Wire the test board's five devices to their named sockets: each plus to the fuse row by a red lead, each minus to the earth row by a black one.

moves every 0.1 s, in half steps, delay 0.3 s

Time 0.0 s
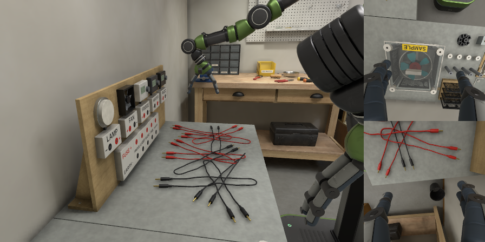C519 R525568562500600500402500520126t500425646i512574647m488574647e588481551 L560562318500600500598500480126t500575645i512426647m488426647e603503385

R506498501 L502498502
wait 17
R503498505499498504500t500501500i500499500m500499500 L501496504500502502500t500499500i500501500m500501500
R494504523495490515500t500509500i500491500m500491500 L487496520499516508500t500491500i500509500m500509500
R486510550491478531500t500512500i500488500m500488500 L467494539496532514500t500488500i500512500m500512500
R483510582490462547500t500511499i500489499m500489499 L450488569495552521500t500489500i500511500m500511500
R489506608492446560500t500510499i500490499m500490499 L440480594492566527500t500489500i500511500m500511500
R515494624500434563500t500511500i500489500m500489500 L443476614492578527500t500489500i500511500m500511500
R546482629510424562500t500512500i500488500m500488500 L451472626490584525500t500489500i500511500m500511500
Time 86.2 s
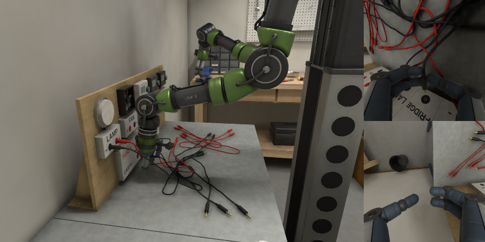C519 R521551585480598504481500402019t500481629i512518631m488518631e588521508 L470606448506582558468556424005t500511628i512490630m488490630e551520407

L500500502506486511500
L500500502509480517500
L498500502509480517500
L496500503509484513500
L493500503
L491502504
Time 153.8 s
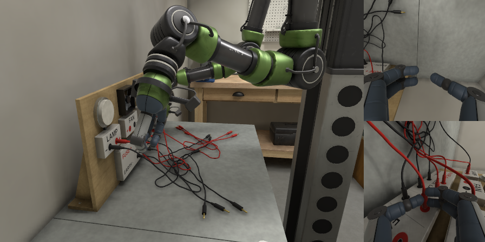C519 R467591477469553421497417445002t500490626i512510630m488510631e566519512 L478554359478597504481500402020t500519629i512482630m488482630e570521407

Rt500502500i500497499m500496498
hold
Ri500496499
hold
R488498500i500497499m500496498 L500500502
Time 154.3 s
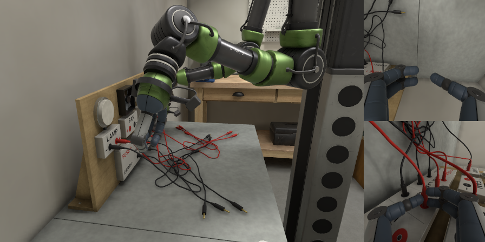C519 R466591478467553422497417445004t500490627i512511630m488511631e565519512 L478554360478597504481500402020t500519629i512482630m488482630e570521407

R494498499t500501500i500499500m500499500 L507496507
R500498498t500499500i500501500m500501500 L517492513
R502498498t500498500i500502500m500502500 L524490520
R502498500t500496500i500503500m500504500 L528488521
R514490511t500495500i500504500m500505500 L531488523
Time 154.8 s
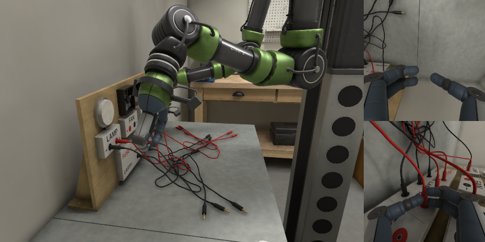C519 R466590478467553422497417445005t500489627i512511630m488511631e566519512 L479553360478597504481500402020t500519629i512482630m488482630e572521407

R532478527502496500500t500493502i500506500m500506500 L533486522
R559466540508484498500t500495502i500504500 L535486522
R583460541514466497500 L535486522
R611464526522446496500 L533488522
R631472503530430496500 L531488523
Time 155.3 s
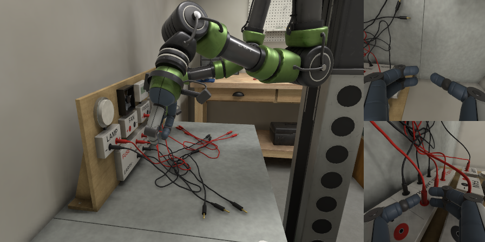C519 R469588481468554422498418443018t500482628i512517630m488518631e570520512 L485551365478597504481500402020t500519629i512482630m488482630e578520409

R642486477534420498500 L530488521
R646498454535414501500 L530488521
R644508434536414505500 L530488521
R637514417534414510500 L532488520
R619516398534414516500 L533486522
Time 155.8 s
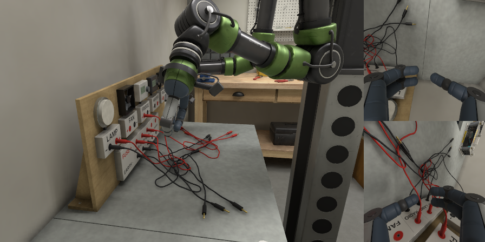C519 R495583481504570428526430433020t500481629i512518630m488519631e583521512 L491548369478597504481500402020t500519629i512482630m488482630e585518411

R599518379530414519500 L530488521
R577518361527414523500 L521490514
R563518349523416526500 L512496508
R555518343520416529500
R553520339516416530500
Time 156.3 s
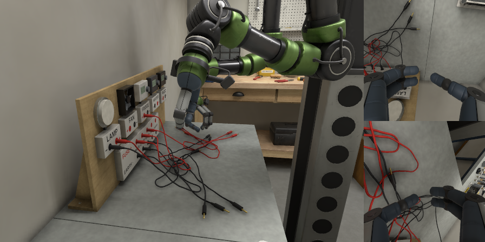C519 R519587461531586459569450448020t500481629i512518630m488519631e589521515 L497546373478597504481500402020t500519629i512482630m488482630e591516412

R548520338512414532500
R542522337506414533500
R534522337503416536500
R526524338499416535500
R520524341495418536500
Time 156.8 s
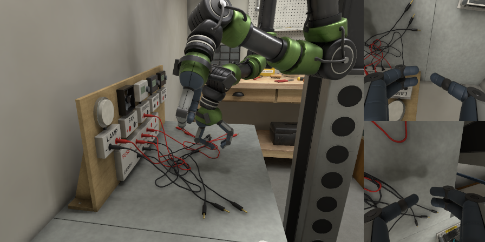C519 R529592430527596489596473494020t500481629i512518630m488519631e579521505 L497546373478598504481500402020t500519629i512482630m488482630e592516412

R516522350492422532500
R513520369489432529500
R510516394488444523500 L502498502
R507510431490464514500
hold
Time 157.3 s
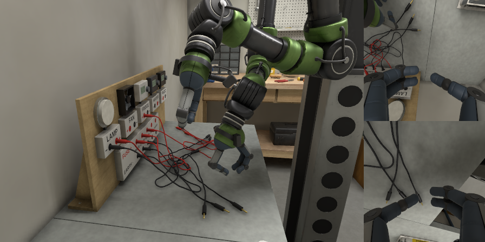C519 R533597399507600497588495548020t500481629i512518630m488519631e574517487 L497546373478597504481500402020t500519629i512482630m488482630e592516412

hold
hold
hold
hold
hold
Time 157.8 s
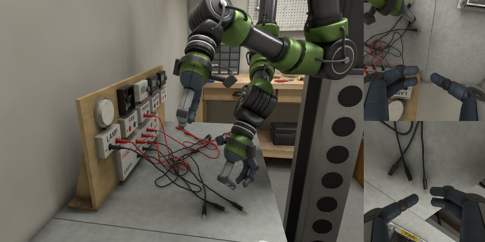C519 R533598390501600494579503561020t500481629i512518630m488519631e574515482 L497546373478597505481500402020t500519629i512482630m488482630e592516412

R498516502
R499532504
R499552506
R499562506
R499562506498500498500
R499556506
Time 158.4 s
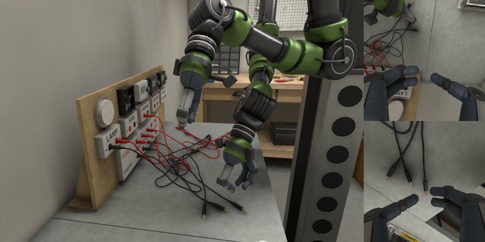C519 R533603391501600494579503561020t500481629i512518630m488519631e573515480 L497546373478597505481500402020t500519629i512482630m488482630e592516412

R501544504
R502532502
R502524502
R502518502
R502512502
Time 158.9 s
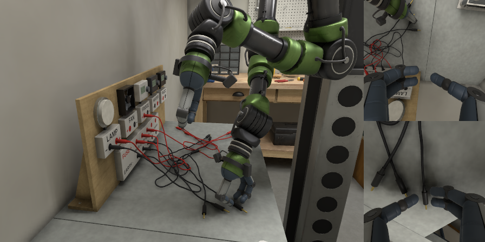C519 R533613391502600493579502561020t500481629i512518630m488519631e571512474 L497546373478597505481500402020t500519629i512482630m488482630e592516412

Rt500499501
Rm500499500
Ri500500502
Rt500498502
hold
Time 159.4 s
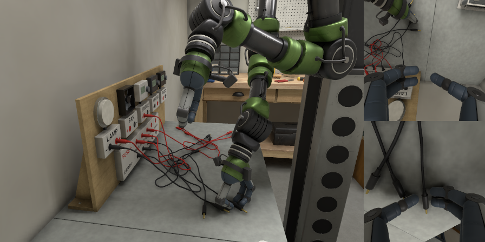C519 R533615391502600493579503561019t500482628i512518629m488518631e570511472 L497546373478597504481500402020t500519629i512482630m488482630e592516412

Rt500503502i500496502m500495500
Rt500503501i500496501
Rt500504501i500496501m500495500
Rt500504501i500496501m500495500
Rt500504501i500496501m500495500
Rt500504501i500496501m500495500
Rt500498501i500498501m500500499
